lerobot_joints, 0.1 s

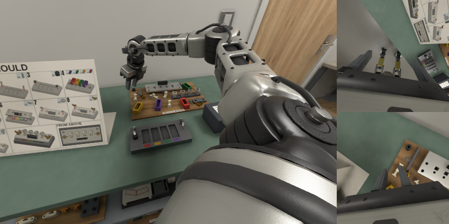R joints 107 60 -114 76 -85 59 14, 580 -420 97, 42 2 -91, 3 -100 0, 30. L joints 129 15 -102 76 -53 99 -120, 434 41 305, 0 0 -100, 0 -100 0, 110. Torso joints 380. Base. Head -53 40. Camera 91 -68 404, 46 -62 -64, -80 -60 0
{"right_j1.pos": 107.4, "right_j2.pos": 60.0, "right_j3.pos": -114.3, "right_j4.pos": 76.0, "right_j5.pos": -85.0, "right_j6.pos": 58.8, "right_j7.pos": 13.9, "right_grip.pos": 28, "left_j1.pos": 129.4, "left_j2.pos": 14.6, "left_j3.pos": -101.5, "left_j4.pos": 75.6, "left_j5.pos": -53.1, "left_j6.pos": 98.8, "left_j7.pos": -119.9, "left_grip.pos": 100, "t1.pos": 380.4, "forward.pos": 0.0, "left.pos": 0.0, "turn_left.pos": 0.0, "pan.pos": -53.4, "tilt.pos": 39.8}

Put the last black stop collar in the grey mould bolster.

{"right_j1.pos": 100.9, "right_j2.pos": 56.4, "right_j3.pos": -110.4, "right_j4.pos": 61.9, "right_j5.pos": -79.3, "right_j6.pos": 52.3, "right_j7.pos": 0.0, "right_grip.pos": 28, "left_j1.pos": 129.4, "left_j2.pos": 14.6, "left_j3.pos": -101.5, "left_j4.pos": 75.6, "left_j5.pos": -53.1, "left_j6.pos": 98.8, "left_j7.pos": -119.9, "left_grip.pos": 100, "t1.pos": 380.3, "forward.pos": -0.2, "left.pos": 0.0, "turn_left.pos": 0.0, "pan.pos": -53.4, "tilt.pos": 39.7}
